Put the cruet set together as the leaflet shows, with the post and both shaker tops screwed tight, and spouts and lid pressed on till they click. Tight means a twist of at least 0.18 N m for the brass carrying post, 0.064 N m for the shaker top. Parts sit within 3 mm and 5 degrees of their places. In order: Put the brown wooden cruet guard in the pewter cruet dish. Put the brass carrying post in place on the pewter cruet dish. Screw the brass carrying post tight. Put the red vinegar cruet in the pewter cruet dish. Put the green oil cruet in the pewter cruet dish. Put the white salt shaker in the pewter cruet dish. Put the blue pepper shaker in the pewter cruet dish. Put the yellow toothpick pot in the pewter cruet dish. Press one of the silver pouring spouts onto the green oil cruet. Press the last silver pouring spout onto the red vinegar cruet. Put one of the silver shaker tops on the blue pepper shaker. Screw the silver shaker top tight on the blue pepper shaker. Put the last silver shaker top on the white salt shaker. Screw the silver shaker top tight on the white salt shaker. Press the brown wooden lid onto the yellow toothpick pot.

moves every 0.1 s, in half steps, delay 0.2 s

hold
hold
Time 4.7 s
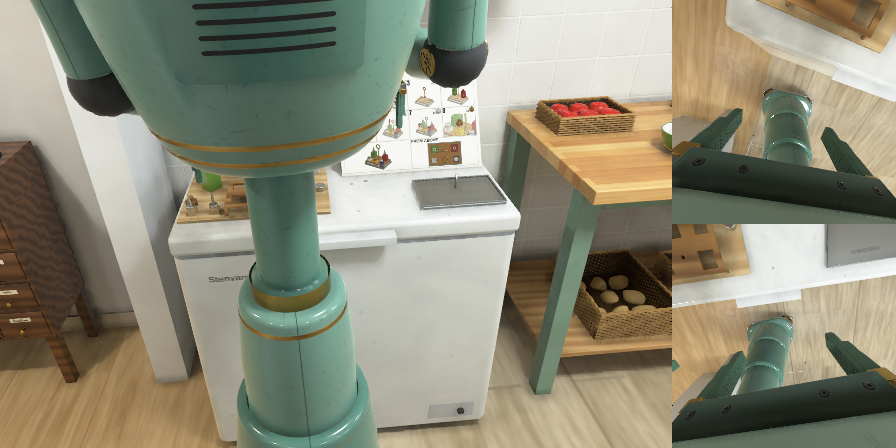C531 R517600501501600499598500518110e543546433 L442615484498600501598501518110e424545415

Le482500505
hold
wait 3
B501499498
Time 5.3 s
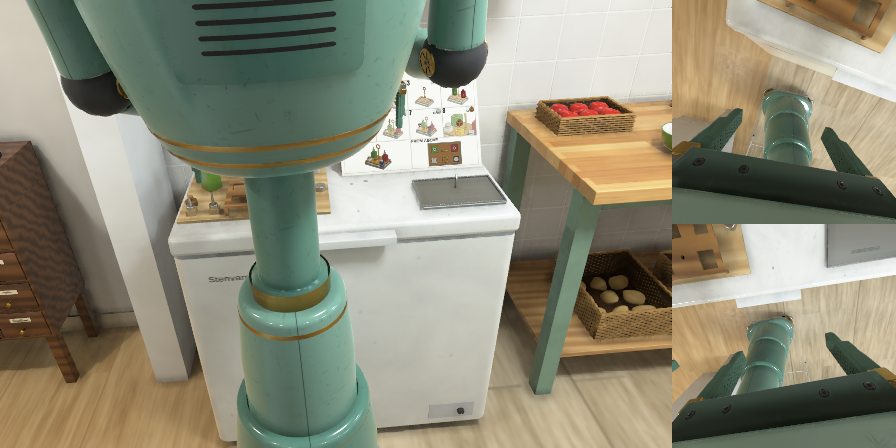C531 R517600501501600499598500518110e543546433 L442615484498600501598501518110e422545416

B504496491
B508492482
B512488474
B516485466
B519481458
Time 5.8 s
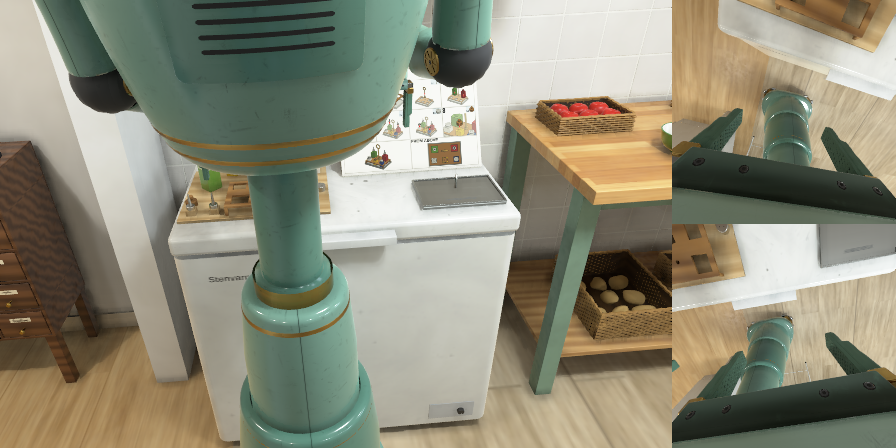C531 R524600502501600499599499513110e547546434 L448615489499600502599501513110e425545423

B521478451
B524475445
B526472440
B528470436
B529469434
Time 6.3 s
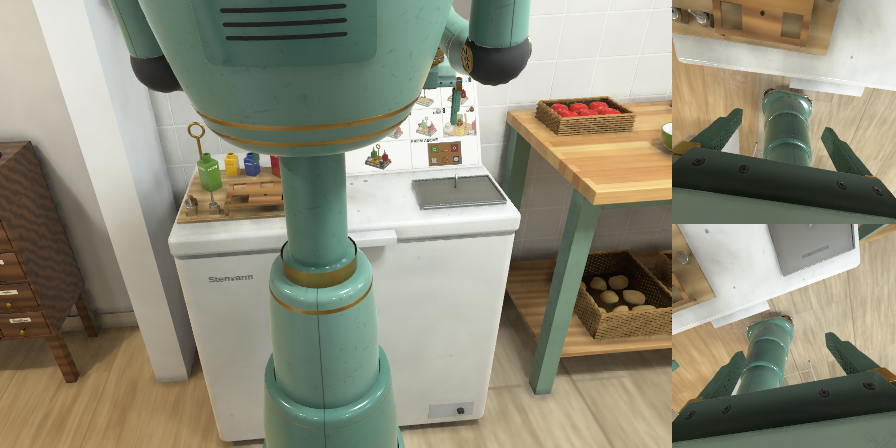C531 R549600506501600499600499496110e559546434 L473615505499600502600501496110e437545441

B530468431
B530469432
B529469433
B528470435
B527471438
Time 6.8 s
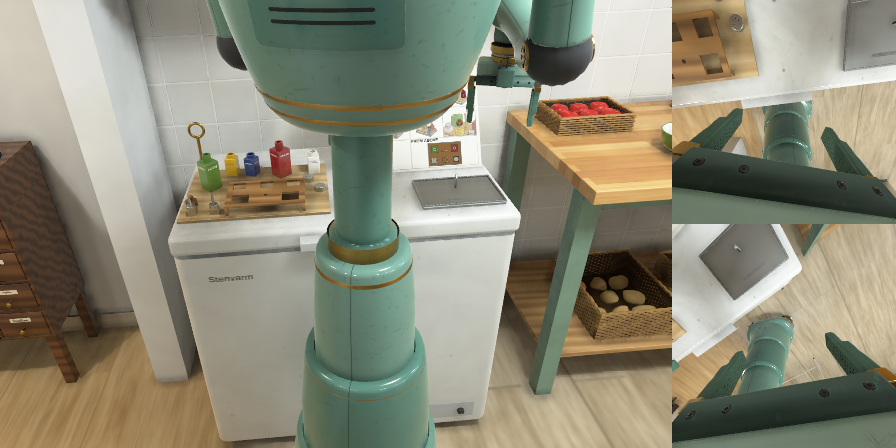C531 R592600502500600499595500468110e583546430 L518615523499600502595501469110e468545473

B525473442
R499498498 B523476448
B521479454
B517483461
B514487469
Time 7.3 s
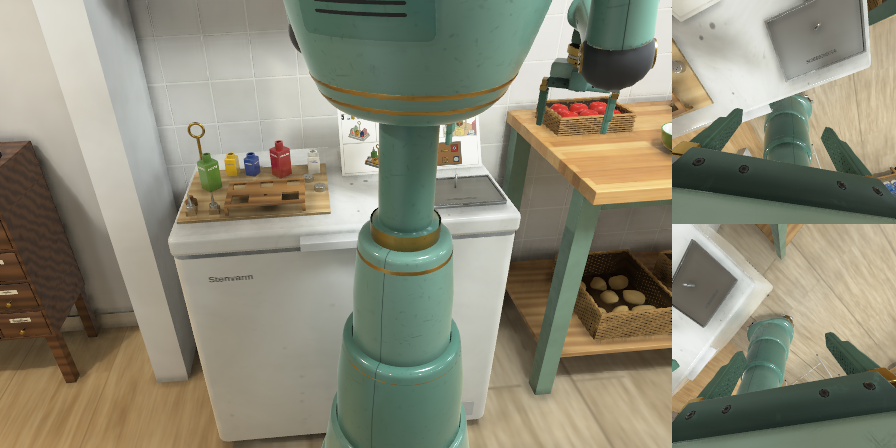C531 R623600491500600499586500449110e598546422 L555615527500600502586501449110e495545488

B510490478
B506494487
hold
hold
hold
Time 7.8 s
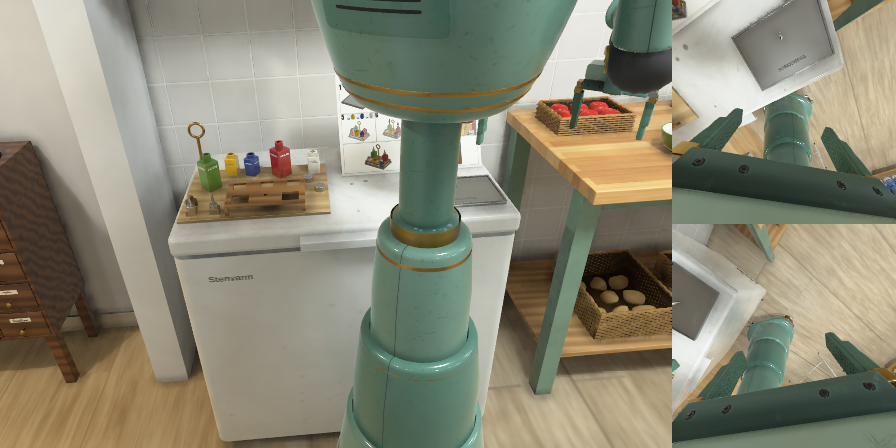C531 R632600485500600499582500443110e603546419 L568615526500600502582501443110e505545493

R498504501 L498504501
R502518499e500516500 L502516499e500516500
R502532499e500534500 L502532499e500534500
R500544500e502544499 L500546500e500544500
R500552500e504542498 L500552500e502542504
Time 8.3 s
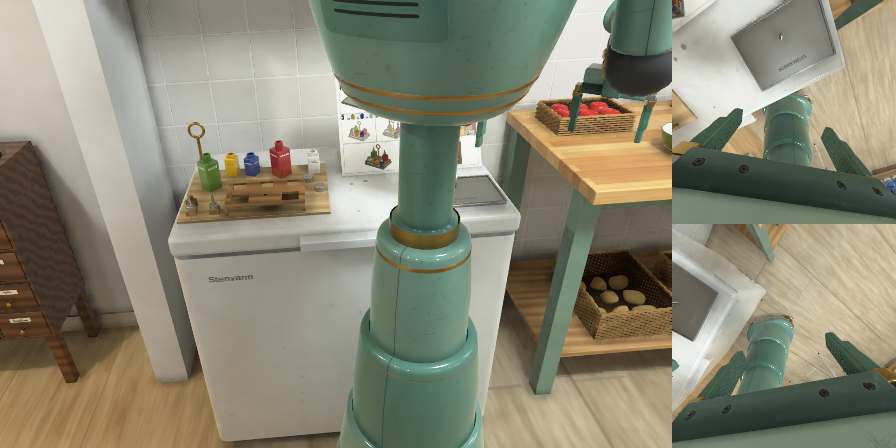C531 R632603485500600499582499443110e603547419 L567618526500600502582501443110e505546493

R500546500e502542499 L500546500e501540502
R499540498e500540500 L500540500e500540500
R499538498e500540500 L499538498e499540498
R500538500e500540500 L499536498e499540498
R500536500e498540501 L500536500e499540498
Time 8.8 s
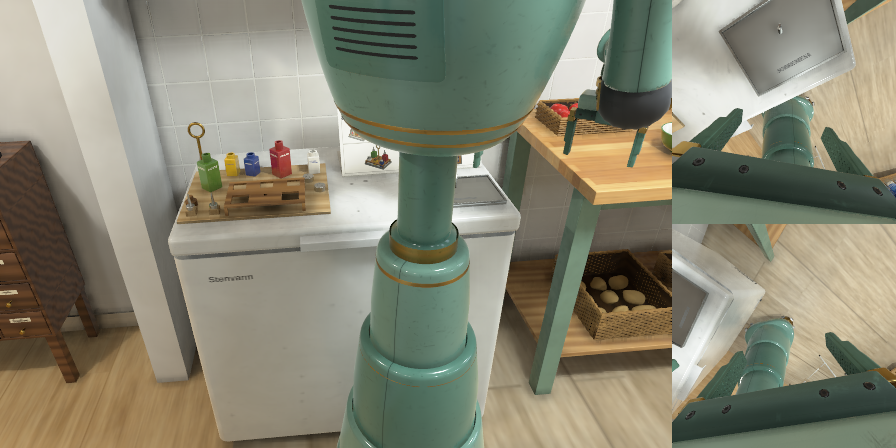C531 R632616485500600499582500443110e603558419 L567631526500600502582501443110e505558493

R500528500e496540502 L500528500e499540498
R500514500e496526502 L500514500e498528496
hold
hold
hold
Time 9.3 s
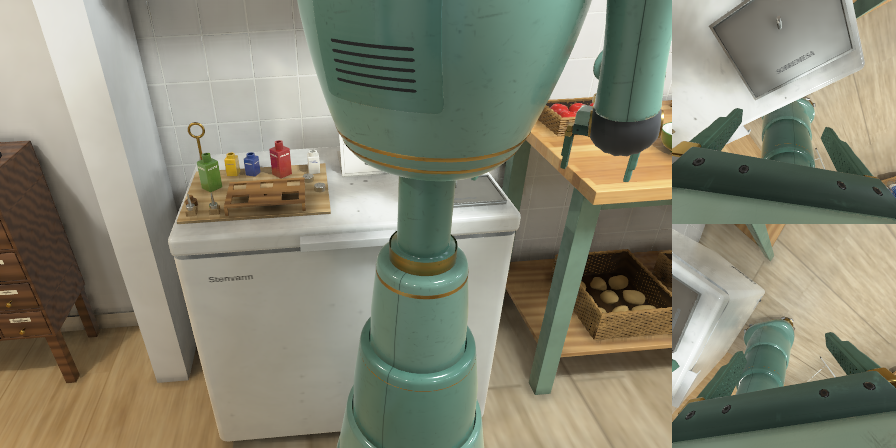C531 R632623485500600499582500443110e602568419 L567638526500600502582501443110e505568492

hold
hold
Le490498524
Le477496551
Le476490565
Le479486570
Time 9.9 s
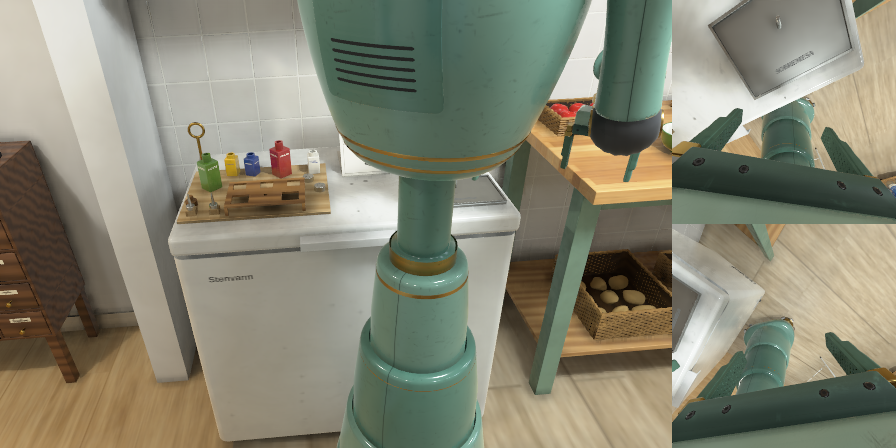C531 R632623485500600499582500443110e603568419 L567638526500600502582501443110e504568494

Le483480570
Le489476569
Le496472568
Le502470567
Le505464565
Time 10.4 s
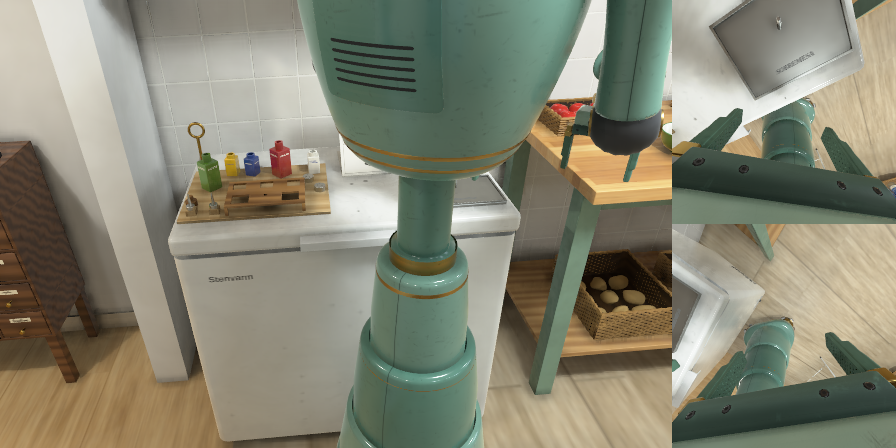C531 R632623485500600499582500443110e603568419 L567638526500600503582502443110e499563512

Le511462560
Le517460557
Le522458554
Le526456549
Le532454542
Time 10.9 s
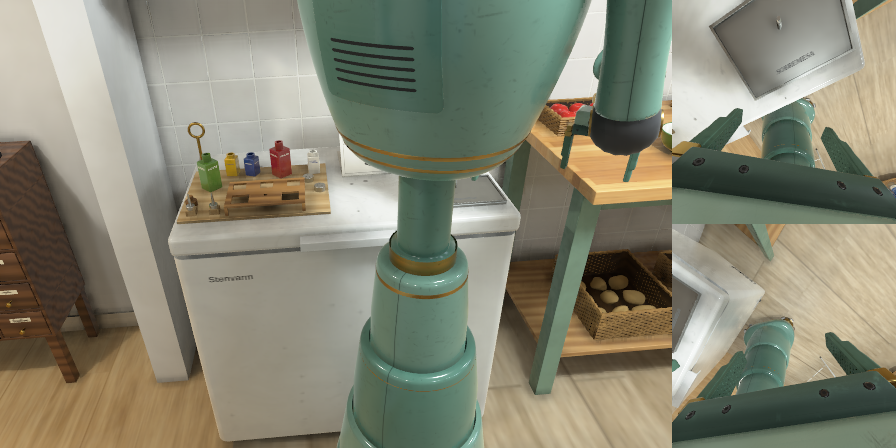C531 R632623485500600499582500443110e603568419 L567638526500600503582502443110e503552532

Le530460534
hold
hold
hold
Re509498495
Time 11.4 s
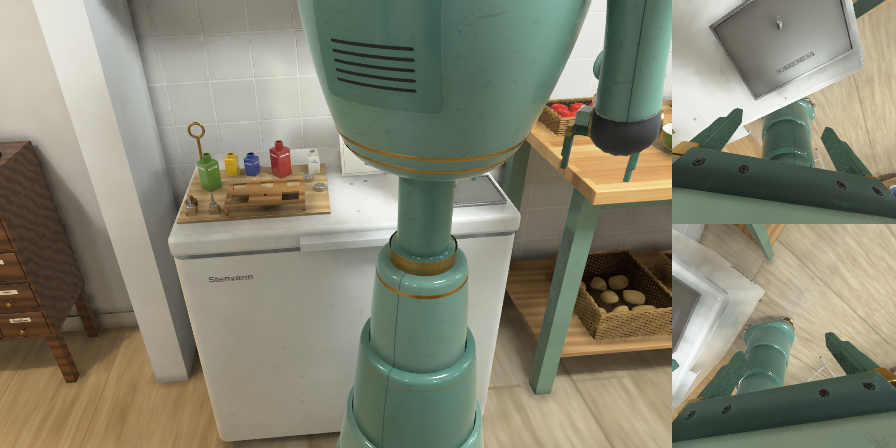C531 R632623486500600499582500443110e603568419 L567638526500600502582501443110e508544539

Re539492484
R500498500e568486475
Re582478475
Re584472480
Re586464486
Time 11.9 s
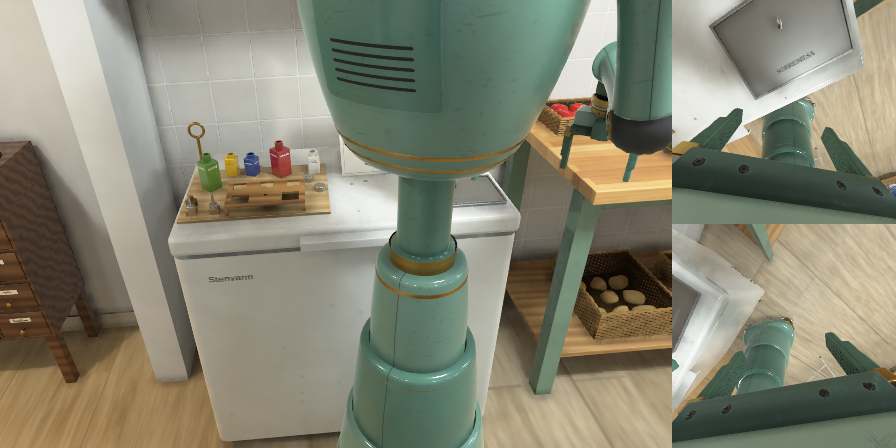C531 R632623486500600499582499443110e610567417 L567638526500600502582501443110e508544539

Re582460493
Re577456500
Re571454505
Re566452510
Re562450514
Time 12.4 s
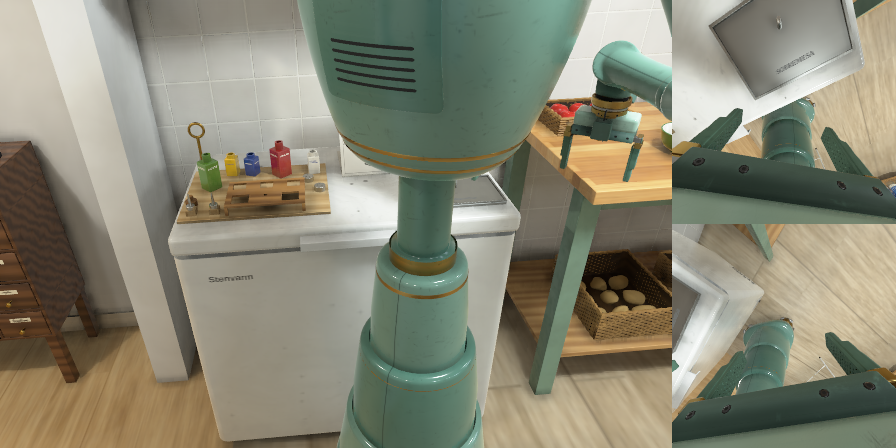C531 R632623486501600499582499443110e632557414 L567638526500600502582501443110e508544538

Re556448520
Re549448524
Re544448527
Re537452528
R499500498
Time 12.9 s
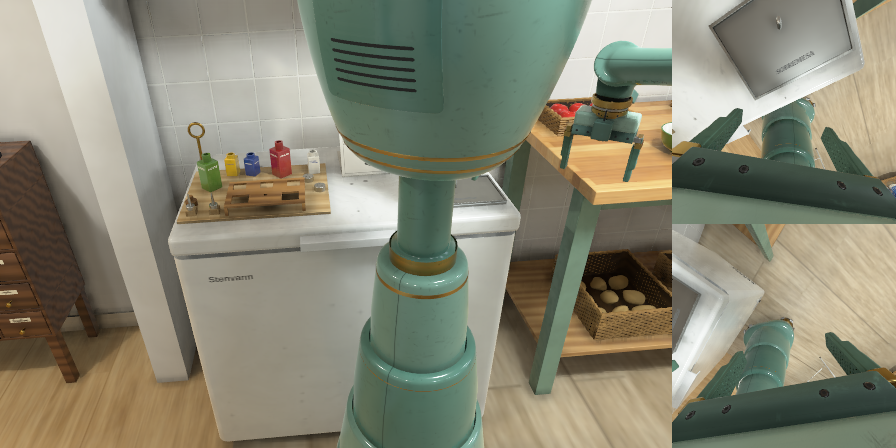C531 R632623486500600499582499443110e648544419 L567638526500600502582501443110e508544538

hold
hold
R500498500
hold
hold
hold
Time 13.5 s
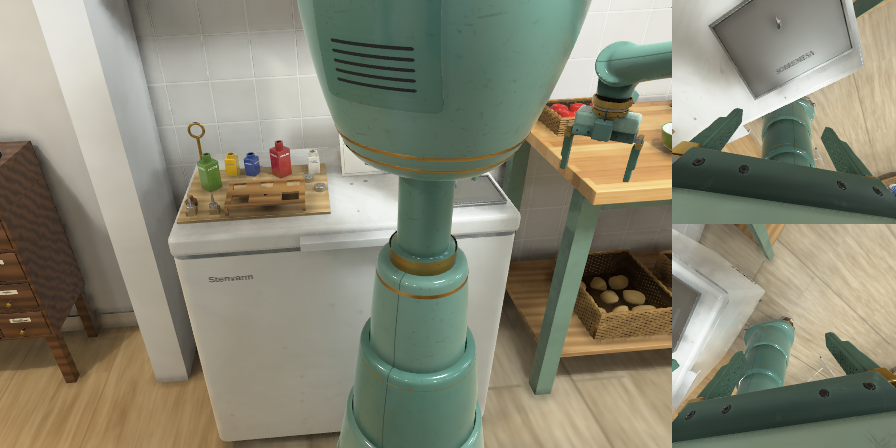C531 R632623485500600499582500443110e652538422 L567638526500600502582501443110e508544538

Re505498502 Le500500504
hold
R500498500e506506499 Le496508509
Re508510498 L500498500e494510510
Re508512498 Le495512512
Re508512498 L500496500e495512512
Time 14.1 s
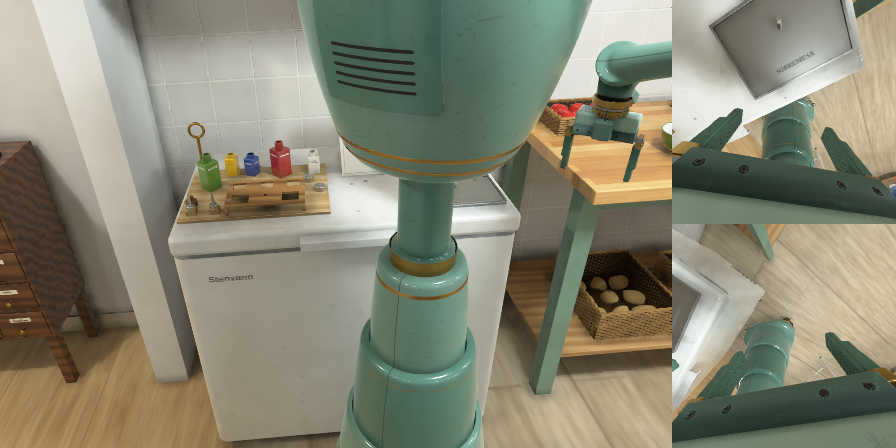C531 R632623485500600499582500443110e653538422 L567638526500600502582501443110e508545540

Re510514497 Le493514513
Re510516497 Le495516512
Re510518497 Le496516514
R500498500e510518497 Le494518514
R500498500e512520498 Le494520514
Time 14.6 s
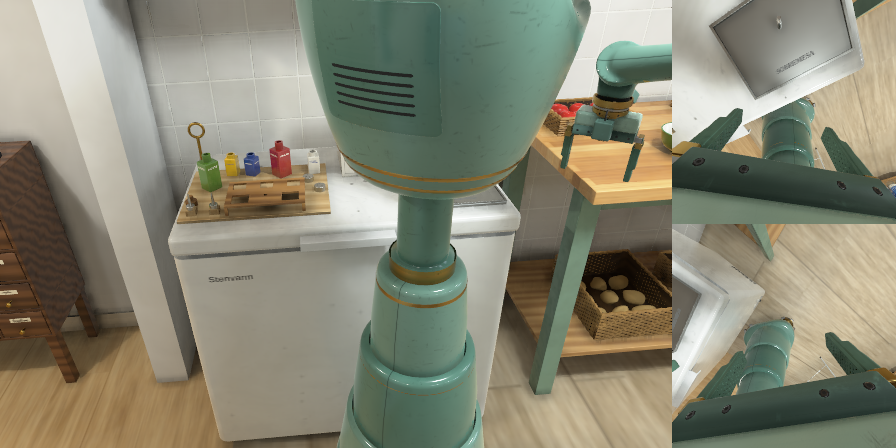C531 R632623485500600499582500443110e656543421 L567638526500600502582501443110e506549544

Re512522498 Le495520516
Re512522498 Le495522516
Re512522498 Le497522515
Re511522499 Le497522515
Re512522501 Le499520514
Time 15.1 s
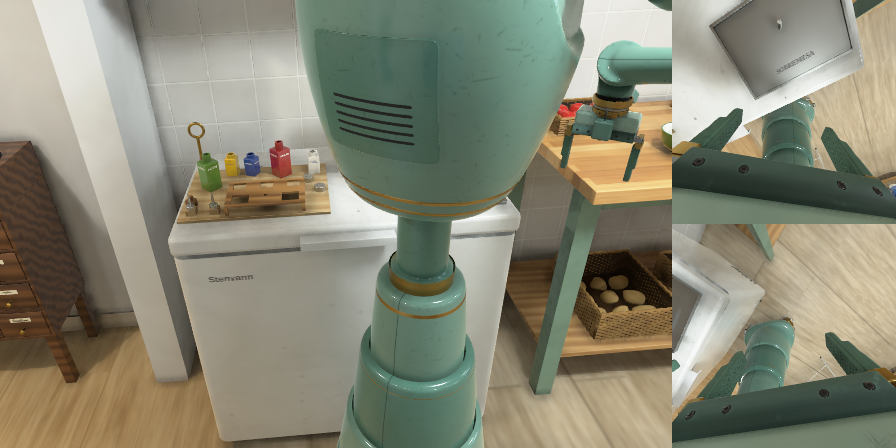C531 R632622485500600499582500443110e659548421 L567638526500600502582501443110e504554547

Re512520501 Le499520514
Re512520501 Le500520516
Re512522501 Le500520516
Re510522502 Le501520515
Re510520502 Le500520513
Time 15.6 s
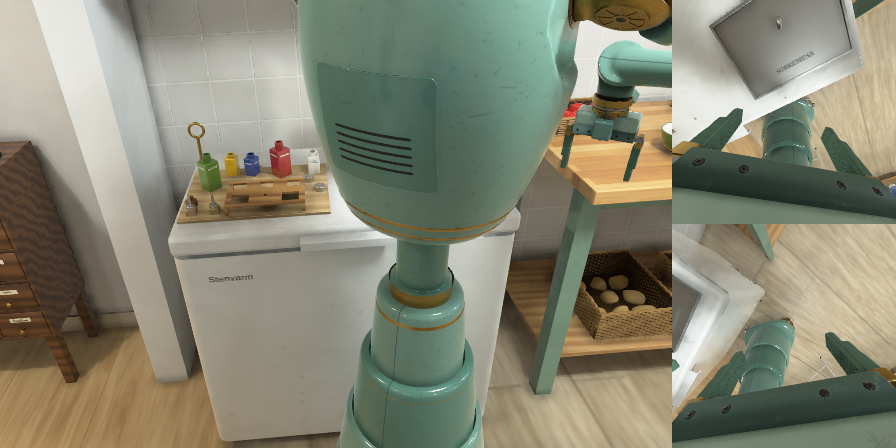C531 R632622485500600499582500443110e662554420 L567638526500600502582501443110e503560551

Re511520503 Le500518513
Re511520503 Le503518514
Re511520503 Le503518514
Re511520503 Le503518514
Re509520504 Le503518514
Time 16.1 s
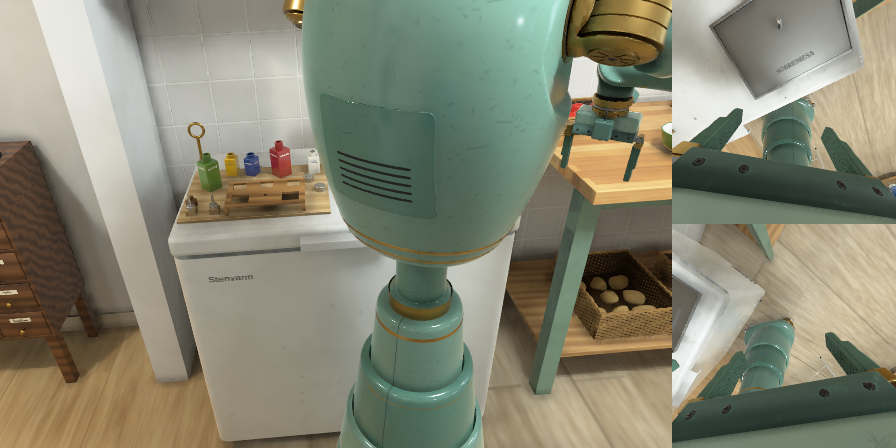C531 R632622485500600499582500443110e665559421 L567638526500600502582501443110e503565555

Re509520504 Le503518514
Re510518506 Le505518513
Re510518506 Le505518513
Re510518506 Le505516513
Re507516505 Le507514512
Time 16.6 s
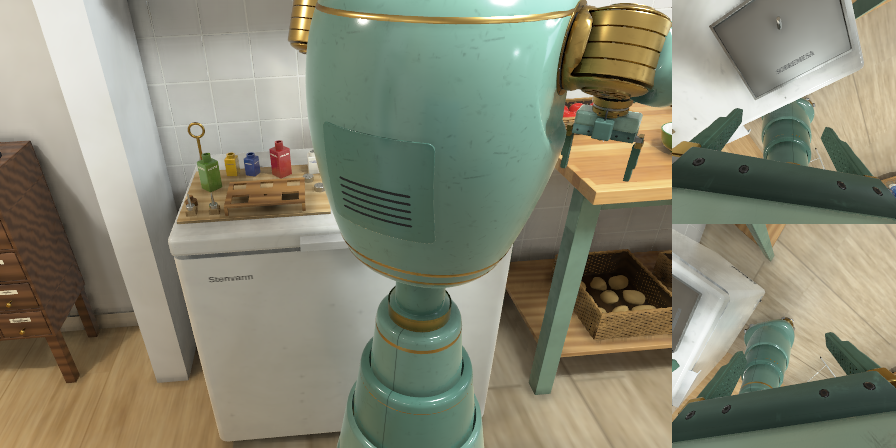C531 R632622485500600499582500443110e667565422 L567638526500600502582501443110e504570559

Re507514505 Le505510509
Re505510504 Le504508507
Re505508504 L499502498e504508507
R499502498 Le503508505
hold
